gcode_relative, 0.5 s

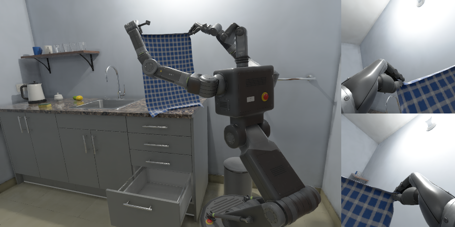R 641 -56 1478, 79 42 -44, 49 0 87, 0, tips 15 41 125, 20 53 126, 4 48 126, -12 47 122, -28 49 109. L 642 356 1479, 74 -50 -44, -52 0 -86, 0, tips 15 -41 124, 26 -48 125, 5 -48 126, -13 -47 122, -28 -49 109. Camera -811 829 1250, 88 -41 -24, -43 -90 -6

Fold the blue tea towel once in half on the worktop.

T1 G91 G1 X72.9 Y0.3 Z-61.8 A0.1 B1.7 C0.2 S0.0
T2 G91 G1 X73.8 Y-0.1 Z-61.7 A2.4 B3.2 C7.5 S0.3
